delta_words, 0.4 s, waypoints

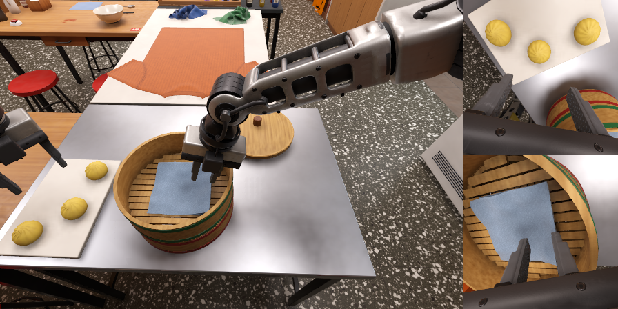R -60 401 276, -28 96 1, 96 28 0, 30. L -384 363 254, 0 100 -1, 66 0 75, 74. Base. Head 2 50. Camera 1324, 0 77 64, 100 0 0

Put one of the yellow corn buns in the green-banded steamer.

R right 43 up 80 near 1 tipright 4 L right 0 B500500500
